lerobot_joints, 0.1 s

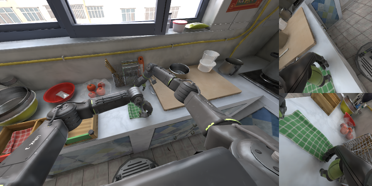R joints 66 20 -61 40 87 -72 -79, 620 -171 30, 10 -14 -99, 5 99 -13, 29, tips 14 25 124, 24 69 125, 7 69 125, -10 40 66, -21 39 59. L joints 68 2 -89 83 68 -67 -5, 388 -125 33, 0 28 -96, -7 96 28, 23, tips 15 -28 125, 24 -66 125, 6 -66 125, -10 -40 66, -22 -39 59. Torso joints 412. Base. Head -15 48. Camera 100 -22 599, 64 -17 -75, -26 -97 0
{"right_j1.pos": 65.9, "right_j2.pos": 19.8, "right_j3.pos": -60.8, "right_j4.pos": 40.2, "right_j5.pos": 87.5, "right_j6.pos": -71.6, "right_j7.pos": -79.4, "right_grip.pos": 30, "right_thumb_x.pos": 14.4, "right_thumb_y.pos": 24.7, "right_thumb_z.pos": 124.2, "right_index_x.pos": 23.7, "right_index_y.pos": 68.6, "right_index_z.pos": 125.1, "right_middle_x.pos": 6.6, "right_middle_y.pos": 68.8, "right_middle_z.pos": 124.8, "right_ring_x.pos": -9.8, "right_ring_y.pos": 40.0, "right_ring_z.pos": 66.2, "right_little_x.pos": -21.4, "right_little_y.pos": 38.9, "right_little_z.pos": 59.3, "left_j1.pos": 67.7, "left_j2.pos": 1.7, "left_j3.pos": -89.1, "left_j4.pos": 83.5, "left_j5.pos": 68.2, "left_j6.pos": -67.0, "left_j7.pos": -4.6, "left_grip.pos": 24, "left_thumb_x.pos": 15.2, "left_thumb_y.pos": -28.1, "left_thumb_z.pos": 124.6, "left_index_x.pos": 23.9, "left_index_y.pos": -66.2, "left_index_z.pos": 125.5, "left_middle_x.pos": 6.4, "left_middle_y.pos": -66.0, "left_middle_z.pos": 125.3, "left_ring_x.pos": -10.2, "left_ring_y.pos": -40.4, "left_ring_z.pos": 66.5, "left_little_x.pos": -21.6, "left_little_y.pos": -39.3, "left_little_z.pos": 59.4, "t1.pos": 412.3, "forward.pos": 0.0, "left.pos": 0.0, "turn_left.pos": 0.0, "pan.pos": -15.0, "tilt.pos": 48.0}

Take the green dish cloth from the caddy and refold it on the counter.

{"right_j1.pos": 65.9, "right_j2.pos": 19.7, "right_j3.pos": -60.8, "right_j4.pos": 40.2, "right_j5.pos": 87.5, "right_j6.pos": -71.6, "right_j7.pos": -79.4, "right_grip.pos": 30, "right_thumb_x.pos": 14.5, "right_thumb_y.pos": 24.6, "right_thumb_z.pos": 124.2, "right_index_x.pos": 23.5, "right_index_y.pos": 68.6, "right_index_z.pos": 125.0, "right_middle_x.pos": 6.6, "right_middle_y.pos": 68.7, "right_middle_z.pos": 124.8, "right_ring_x.pos": -9.9, "right_ring_y.pos": 40.8, "right_ring_z.pos": 65.8, "right_little_x.pos": -20.9, "right_little_y.pos": 39.1, "right_little_z.pos": 59.1, "left_j1.pos": 66.2, "left_j2.pos": 4.1, "left_j3.pos": -87.2, "left_j4.pos": 84.4, "left_j5.pos": 67.6, "left_j6.pos": -62.9, "left_j7.pos": -5.2, "left_grip.pos": 24, "left_thumb_x.pos": 15.4, "left_thumb_y.pos": -27.7, "left_thumb_z.pos": 124.2, "left_index_x.pos": 23.9, "left_index_y.pos": -65.8, "left_index_z.pos": 125.5, "left_middle_x.pos": 6.5, "left_middle_y.pos": -65.4, "left_middle_z.pos": 125.6, "left_ring_x.pos": -10.3, "left_ring_y.pos": -40.7, "left_ring_z.pos": 66.2, "left_little_x.pos": -21.4, "left_little_y.pos": -39.3, "left_little_z.pos": 59.8, "t1.pos": 412.3, "forward.pos": -0.1, "left.pos": 0.2, "turn_left.pos": 0.0, "pan.pos": -15.1, "tilt.pos": 47.9}
